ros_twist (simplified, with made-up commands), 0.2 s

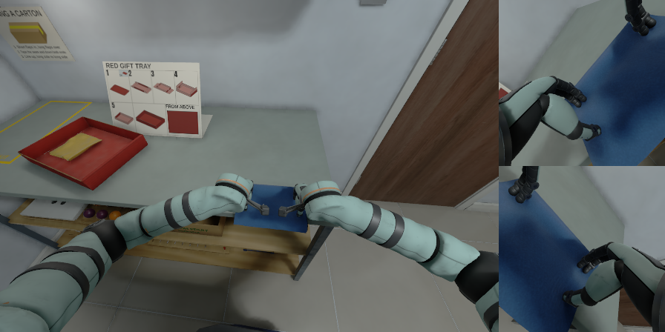R 506 -80 796, 0 0 -100, 100 6 0, 44, tips 13 11 104, 18 68 106, 3 68 105. L 505 77 795, 0 1 -100, -100 4 0, 44, tips 13 -11 105, 18 -68 105, 3 -68 106. Base. Head 8 36. Camera 178 12 1311, 67 11 -73, 14 -99 -3

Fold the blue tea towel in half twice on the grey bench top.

right_twist: {linear: {x: -0.004, y: 0.009, z: 0.040}, angular: {x: 0.00, y: 0.00, z: 0.00}}
right_gripper: {position: 0.045}
right_thumb: {thumb_x: 0.000, thumb_y: 0.000, thumb_z: 0.000}
right_index: {index_x: 0.000, index_y: 0.000, index_z: 0.000}
right_middle: {middle_x: 0.000, middle_y: 0.000, middle_z: 0.000}
left_twist: {linear: {x: -0.006, y: 0.006, z: 0.038}, angular: {x: -0.01, y: 0.04, z: 0.00}}
left_gripper: {position: 0.046}
left_thumb: {thumb_x: 0.000, thumb_y: 0.000, thumb_z: 0.000}
left_index: {index_x: 0.000, index_y: 0.000, index_z: 0.000}
left_middle: {middle_x: 0.000, middle_y: -0.001, middle_z: -0.007}
cmd_vel: {linear: {x: 0.000, y: 0.000}, angular: {z: 0.00}}
head: {pan: 0.00, tilt: 0.00}
